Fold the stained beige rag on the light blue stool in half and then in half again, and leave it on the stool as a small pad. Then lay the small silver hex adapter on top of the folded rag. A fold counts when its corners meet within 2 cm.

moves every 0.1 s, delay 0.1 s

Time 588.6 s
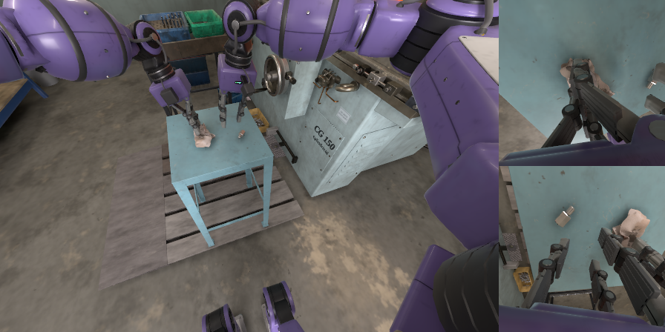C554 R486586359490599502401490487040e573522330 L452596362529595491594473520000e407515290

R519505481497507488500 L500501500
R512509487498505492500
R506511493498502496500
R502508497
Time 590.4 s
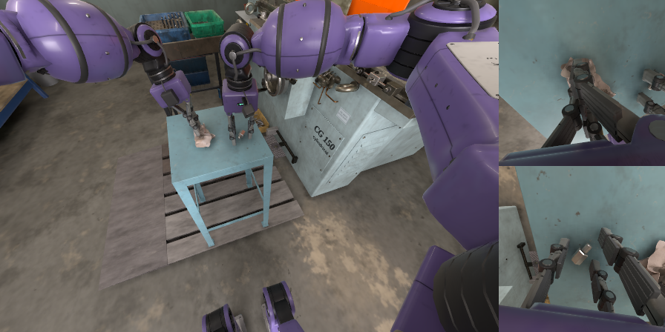C554 R491596354500600500400500493040e571525331 L452596362529595491594473520000e407515290

R500501500
R500502500
hold
hold
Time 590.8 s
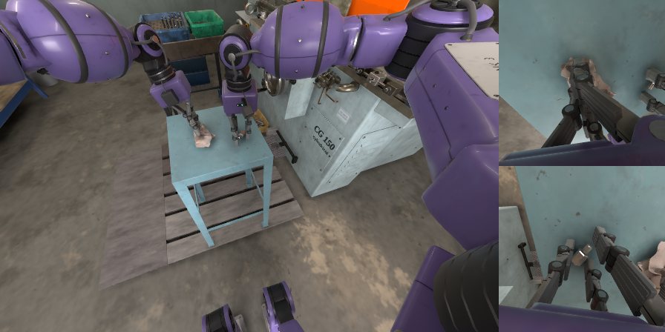C554 R491597354500600500400500493014e571525331 L452596362529595491594473520000e407515290

hold
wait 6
R501499500
hold
hold
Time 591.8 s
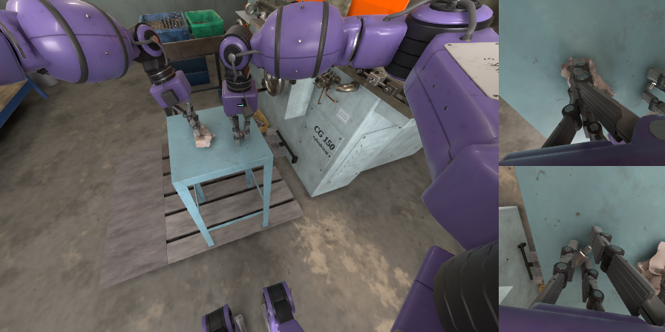C554 R491596354500600500400500493014e572525331 L452596362529595491594473520000e407515290

hold
L500498500
R500498500 L499495500
R500489500 L497491500500500499500
R499480500 L496488499500500498500
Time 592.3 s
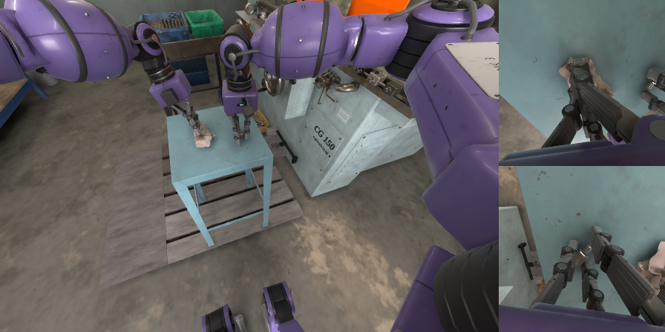C554 R491596354500600500400500493014e572524331 L452594362530595491594473520000e406515290

R495475501 L493485499500500497500
R489476502 L491483499500500496500
R480482504500500500500 L484486498500500493500
R472489506e472495507 L477491497500499490500
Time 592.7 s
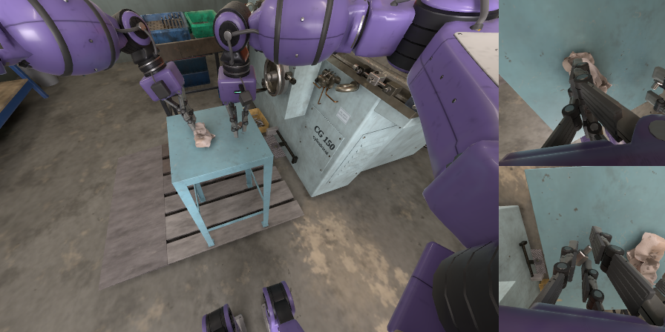C554 R486585355500600500400500493014e567521332 L447587361536593491592466520000e402514287

R467493507 L470495495500499487500e479511487
R467495506 L467496494500499485500e479513485
R473496505 L472496495501499487500
R479497504 L479498496500500490500
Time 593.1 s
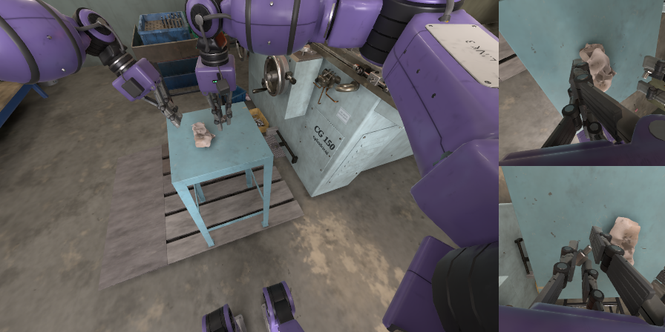C554 R473582358501600499400501493014e554520334 L434585359554584493583448521000e394518280

R489498503 L489499498
L497500500500500498500
R501499500
hold
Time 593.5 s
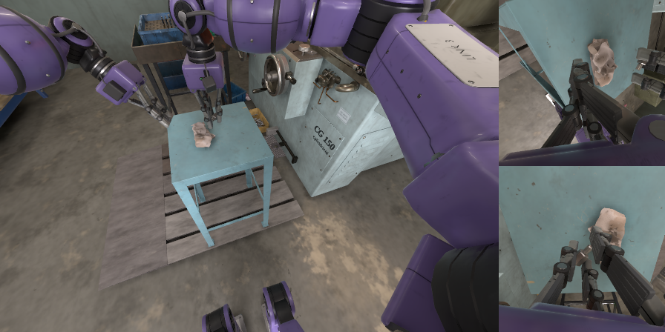C554 R470582358500600500400500493014e551520335 L431585358558581493580444521000e392521280

R499500500 L500500500
hold
hold
L501500499
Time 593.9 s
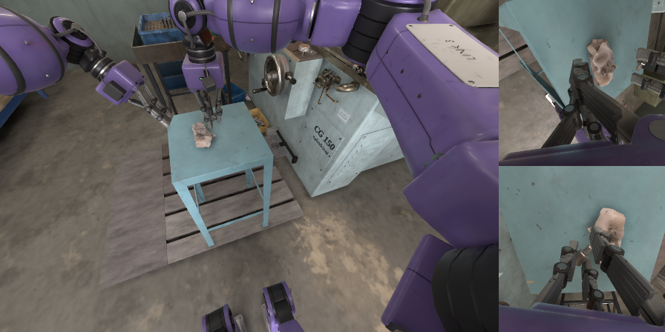C554 R470582358500600500400500493014e551520335 L431585358558581493580444521000e392520280

hold
L500500500
hold
hold
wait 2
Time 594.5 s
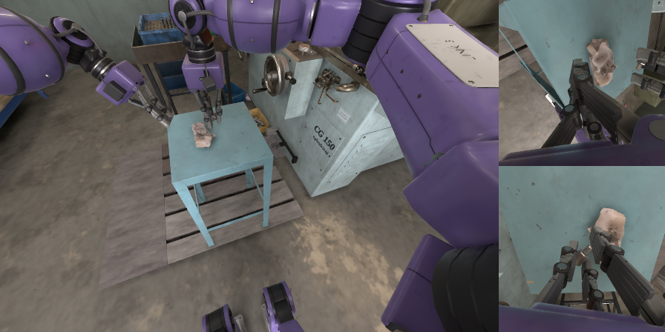C554 R470582358500600500400500493014e551520335 L431585358558581493580444521000e392520280

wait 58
R498500500
R488501503
R476502506
R469503507
R468505507
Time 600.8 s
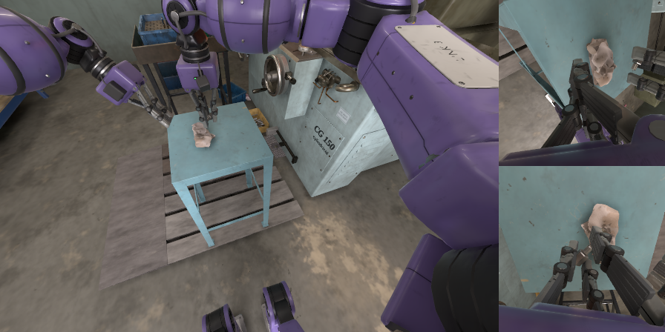C554 R463582360500600499400500493014e541521335 L431585358558581493580444521000e392520280

R475509505
R483514504
R492517503
R497517501
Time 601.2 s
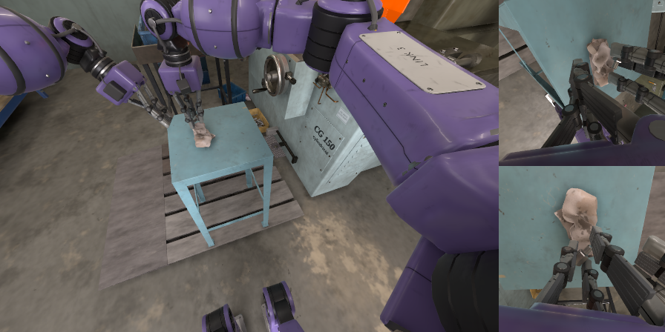C554 R453587362500600500400500493014e532525335 L431585358558581493580444521000e392520280

R500514500
R500510500
R500508500
R500508500
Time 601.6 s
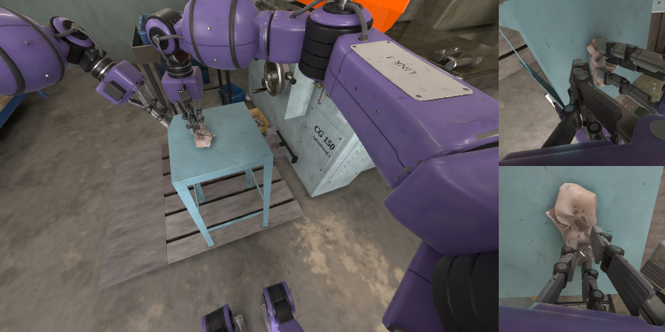C554 R453593362500600500400500493014e532527335 L431585358558581493580444521000e392520280

R500506500
hold
hold
hold
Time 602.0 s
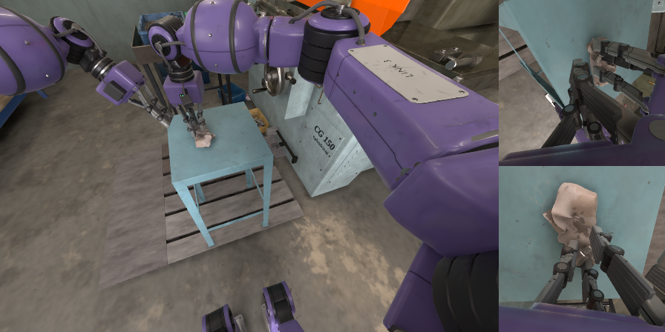C554 R453595362500600500400500493014e532528335 L431585358558581493580444521000e392520280

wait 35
R500500500500500500513
hold
hold
hold
hold
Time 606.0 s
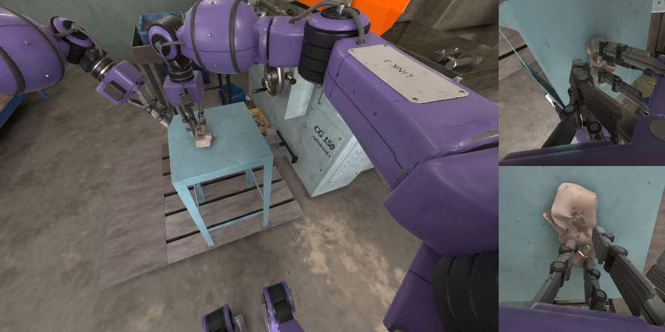C554 R453595362500600500400500493027e532528335 L431585358558581493580444521000e392520280

hold
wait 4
R500494500
R500489500
R500486500
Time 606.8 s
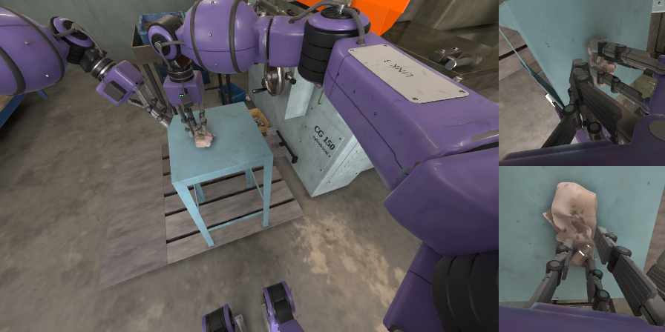C554 R453593362500600500400500493027e533527335 L431585358558581493580444521000e392520280

R501486500
R501480500
R502475501500500501500
R507477503500499505500
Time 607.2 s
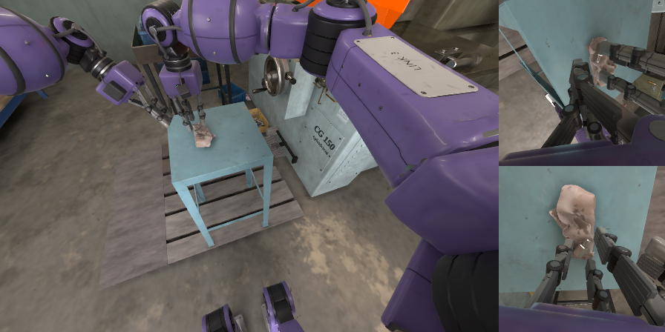C554 R453585362500600500400500493027e534523335 L431585358558581493580444521000e392520280

R514485505500498509500
R522493508500498513500
R526497509500497516500e555504498
R527499510500497518500
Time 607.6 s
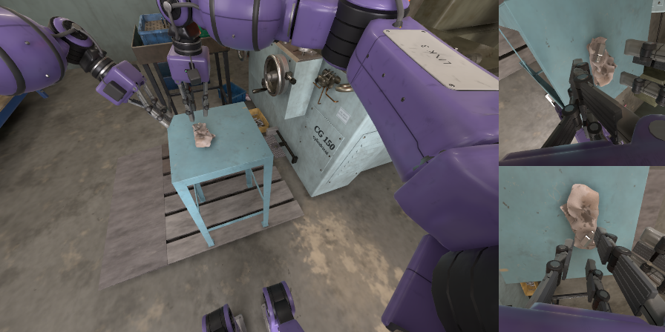C554 R460579365484599500402484490027e552523335 L431585358558581493580444521000e392520280

R527499510500497518500
R528499509500496518500
R526499509500496517500
R521499508500498514500
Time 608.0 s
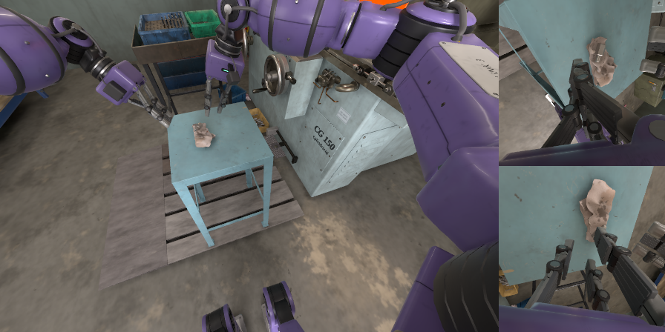C554 R472579369459591499410459484027e575528330 L431585358558581493580444521000e392520280

R515499506500499510500
R508500503500499505500
hold
hold
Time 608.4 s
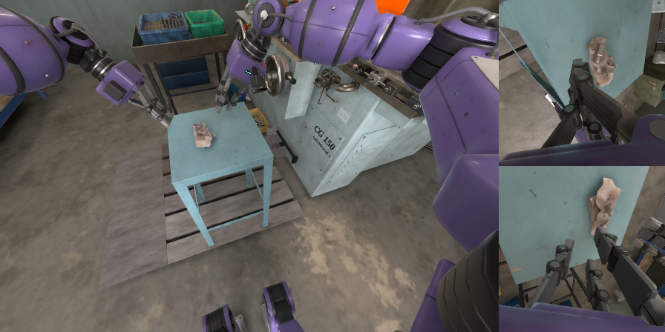C554 R478579371448585498416448482027e581530327 L431585358558581493580444521000e392520280

hold
hold
R500500500
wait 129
L503502502501504504500
L506505504502508508500
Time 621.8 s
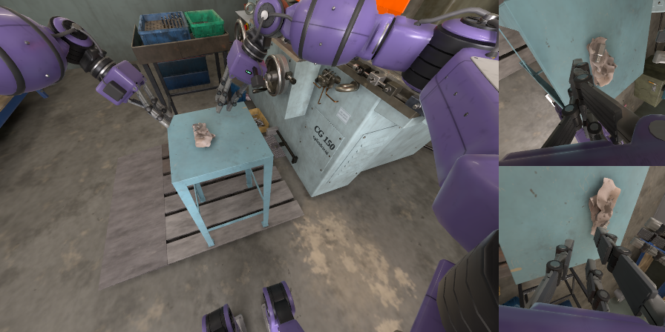C554 R478579371448585498416448483027e581530327 L431585358558581492581445521000e393520280

L509507506503510511500
L509509507503511513500
L510508507503513514500
L510508507503513513500
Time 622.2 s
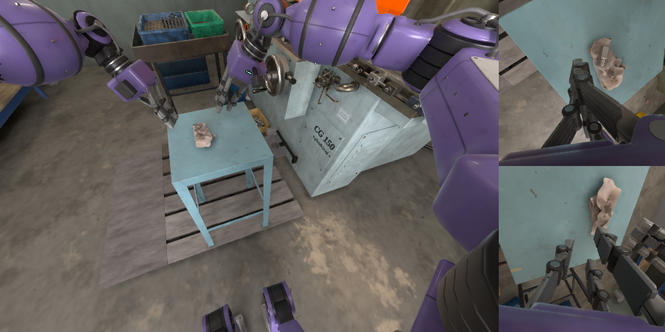C554 R478579371448585498416448483027e581530327 L435588361541590488591459505000e401518287

L508506506503510511500
L505505504503507508500
hold
L501500501500501501500
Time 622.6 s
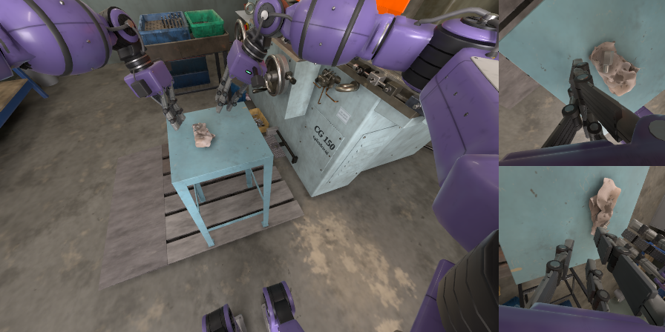C554 R478579371448585498416448483027e581530327 L438591363526596487596473490000e406516290

L500500500
hold
hold
L500500500
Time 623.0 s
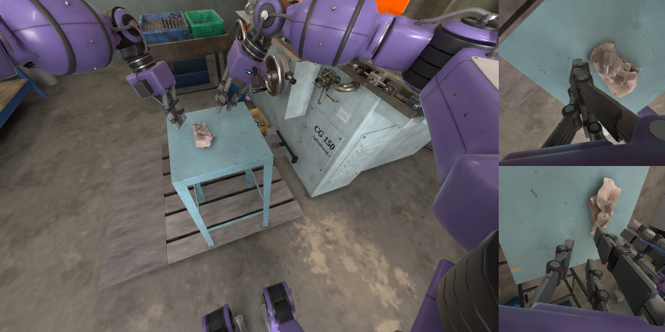C554 R478579371448585498416448483027e581530327 L438591363526596487596473490000e406516290

hold
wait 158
R499501501500500501473 L500500500501501501500
R494504504502500505500 L502500498502503503500
R488508508503499509500 L503499497502505506500
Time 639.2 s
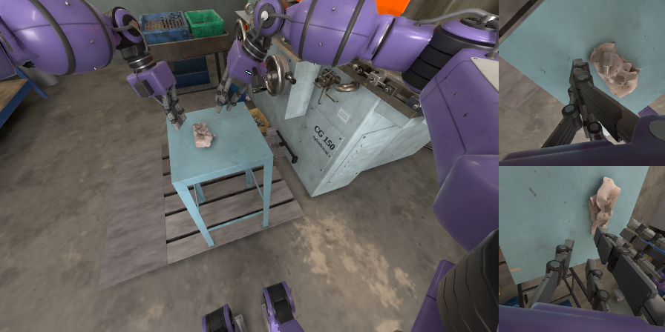C554 R476580372444583500419445481025e582531327 L439591362523597488596476487000e406515290

R482513511505499513500 L505499496503507509500
R479515514506499515500 L506498496505509510500
R479515515506499516500 L506498496504508509500
R480513514505499516500 L505499497503506508500
